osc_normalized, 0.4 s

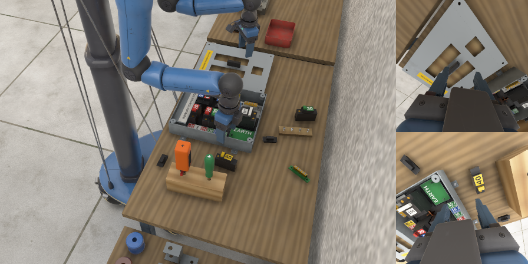R 318 -318 113, 0 0 -100, -59 -81 0, 63. L 435 117 123, 0 0 -100, 29 -96 0, 60. Base. Camera 189 -1118 1102, 2 63 -78, 100 -4 0

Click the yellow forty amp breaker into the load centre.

[0.002, -0.113, -0.015, -0.010, -0.002, -0.797, -0.34, 0.000, 0.000, 0.000, 0.000, 0.000, 0.000, -0.28, 0.000, 0.000, 0.000]
